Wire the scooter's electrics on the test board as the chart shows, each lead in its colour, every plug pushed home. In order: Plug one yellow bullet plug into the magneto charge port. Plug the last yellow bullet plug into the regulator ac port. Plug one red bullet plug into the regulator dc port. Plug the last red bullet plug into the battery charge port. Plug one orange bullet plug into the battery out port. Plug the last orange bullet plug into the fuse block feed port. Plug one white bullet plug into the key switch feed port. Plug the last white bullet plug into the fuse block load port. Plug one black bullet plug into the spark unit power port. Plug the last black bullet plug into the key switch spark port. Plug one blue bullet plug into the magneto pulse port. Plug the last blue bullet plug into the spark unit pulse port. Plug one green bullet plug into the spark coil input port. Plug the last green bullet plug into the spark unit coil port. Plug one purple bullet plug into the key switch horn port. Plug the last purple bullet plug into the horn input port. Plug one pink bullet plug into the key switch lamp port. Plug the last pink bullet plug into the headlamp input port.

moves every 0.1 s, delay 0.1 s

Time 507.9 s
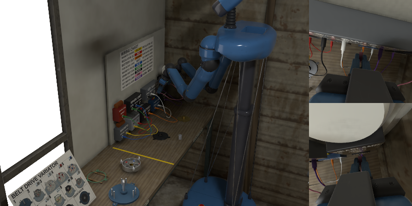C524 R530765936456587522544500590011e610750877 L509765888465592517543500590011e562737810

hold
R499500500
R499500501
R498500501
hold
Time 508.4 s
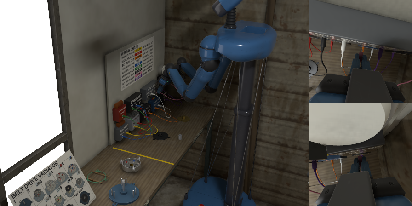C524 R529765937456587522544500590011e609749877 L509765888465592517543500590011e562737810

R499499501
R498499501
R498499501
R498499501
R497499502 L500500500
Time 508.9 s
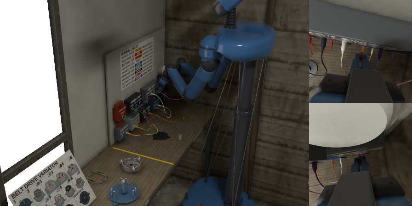C524 R528765937456587521543500590010e609749878 L509765888465592517543500590011e562737810

hold
R497499502
R496499502
R496499502
R500500500500500500500
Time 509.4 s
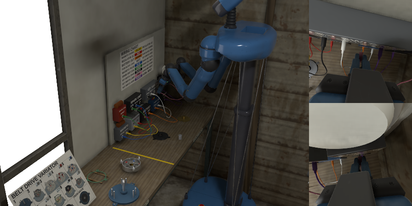C524 R528765937456587521544500590010e608749878 L510765888465592517543500590011e562737810

hold
hold
hold
hold
hold
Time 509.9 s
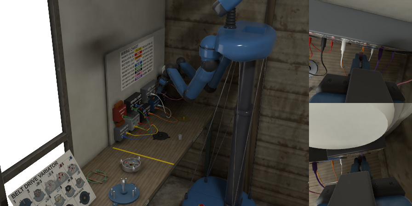C524 R528765937456587521544500590010e608749878 L509765888465592517543500590011e562737810

hold
R499499501501500501500
R498499501
R497499501
R497499502
R496499502
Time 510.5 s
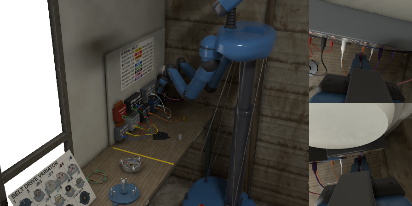C524 R528765937456587522544499590010e608749878 L510765888465592517543500590011e562737810

R495499503
hold
R494500503
hold
R493500504
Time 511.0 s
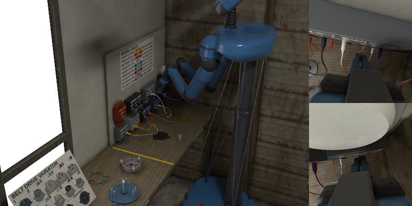C524 R527765937457587521544500590010e607749879 L510765888465592517543500590011e562737810

hold
R493499504
R493499504
hold
R493499504
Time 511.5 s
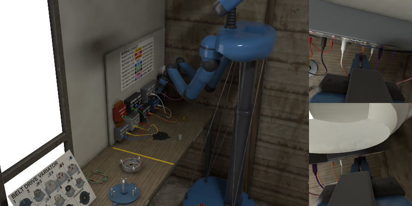C524 R527765938457588521543500590010e607748879 L510765888465592517543500590011e562737810

hold
hold
R495500503
R497500502
R498500501
R500499500
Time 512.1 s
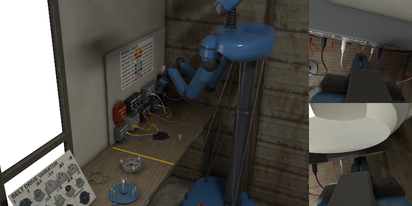C524 R526765938456587522543500590010e607749879 L510765888465592517543500590011e562737810

R501499499
R503500498
hold
hold
hold
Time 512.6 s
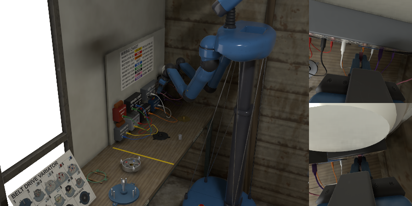C524 R526765938455586522544499590010e608749878 L509766888465592517543500590011e561737810

hold
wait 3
R501499499500500500500
hold
hold
hold
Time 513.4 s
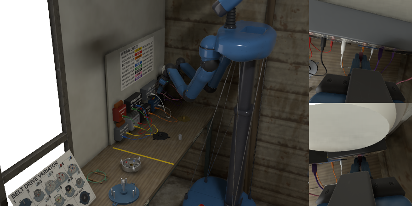C524 R526765938455586523544499590010e608749878 L509765888465592517543500590011e562737810

R500499500
hold
hold
hold
R500499500500500500516
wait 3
R501500499
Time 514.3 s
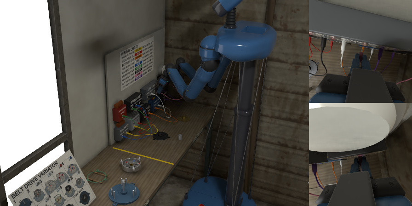C524 R526765938455586522544499590025e608749878 L509765888465592517543500590011e562737810

hold
hold
R500500500
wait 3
L498499501
L496498503
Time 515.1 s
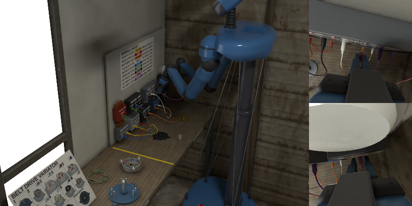C524 R527765938455586522544499590026e608749878 L509765888465592517543500590011e561737810

L496498503
L497498503
L498499502
L498499500
L499500500
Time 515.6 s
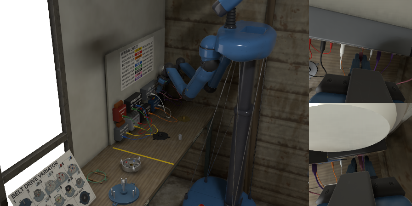C524 R527765938455586522544499590026e608749878 L507765890465592517543500590011e560736811

L499500500
L499500501
L498499501
hold
L498499500
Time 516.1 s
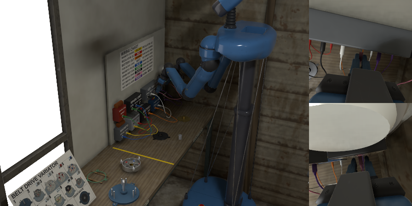C524 R527765938455586522544499590026e608749878 L507765890466592517543500590011e560735812

L498499501
L498499501
L498499501
L497499501
L497500501
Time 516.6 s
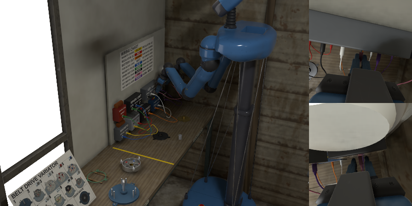C524 R527765937455586522544499590026e608749878 L506765890466593516543500590011e559735812

L497500502
L496500502
L496500502
L499500500500500500500
hold
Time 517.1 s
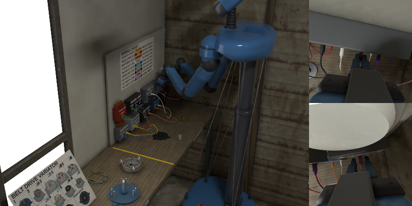C524 R527765937455586522544499590026e608749878 L506765890466593516543500590011e559735812

hold
hold
hold
hold
hold
L498500501501500501500
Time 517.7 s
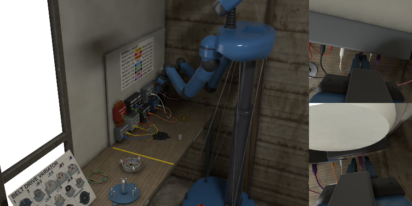C524 R527765938455586522544499590026e608749878 L506765890466593516543500590011e559735812

hold
L497500502
L496500502
hold
L495500502
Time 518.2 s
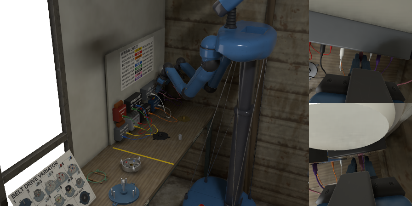C524 R527765937455586522544499590026e608749878 L506765890466593517543500590011e559735812

L494500503
L494500503
L493500503
L493500504
L492500504
